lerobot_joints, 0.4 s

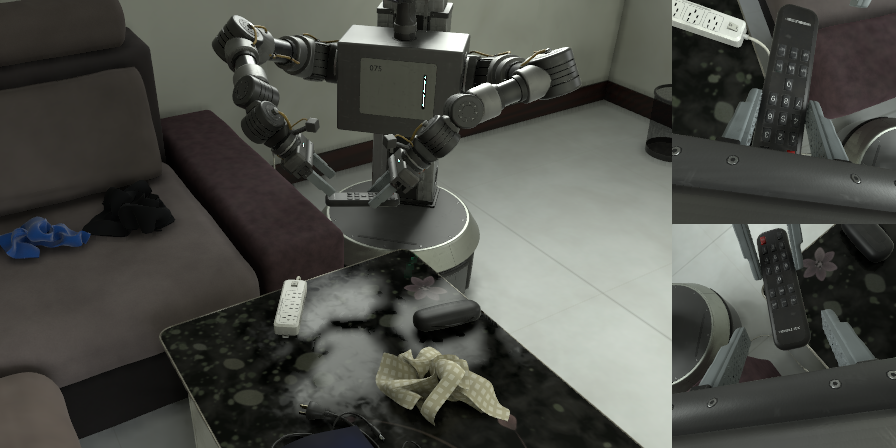R joints 118 19 -131 72 -10 61 -99, 620 -65 237, -18 68 -71, 97 26 0, 74. L joints 116 26 -118 98 -26 18 -79, 594 38 197, 18 -65 -74, -96 -27 0, 45. Torso joints 286. Camera 2007 321 1026, -82 -22 -53, -26 97 0
{"right_j1.pos": 117.9, "right_j2.pos": 18.6, "right_j3.pos": -131.4, "right_j4.pos": 71.9, "right_j5.pos": -10.1, "right_j6.pos": 61.1, "right_j7.pos": -99.0, "right_grip.pos": 67, "left_j1.pos": 116.1, "left_j2.pos": 26.3, "left_j3.pos": -117.9, "left_j4.pos": 98.4, "left_j5.pos": -26.4, "left_j6.pos": 18.3, "left_j7.pos": -79.0, "left_grip.pos": 41, "t1.pos": 286.2}

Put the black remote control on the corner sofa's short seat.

{"right_j1.pos": 117.9, "right_j2.pos": 18.7, "right_j3.pos": -131.4, "right_j4.pos": 72.0, "right_j5.pos": -10.1, "right_j6.pos": 61.0, "right_j7.pos": -99.0, "right_grip.pos": 67, "left_j1.pos": 116.2, "left_j2.pos": 26.3, "left_j3.pos": -117.8, "left_j4.pos": 98.5, "left_j5.pos": -26.5, "left_j6.pos": 18.6, "left_j7.pos": -79.2, "left_grip.pos": 25, "t1.pos": 286.2}
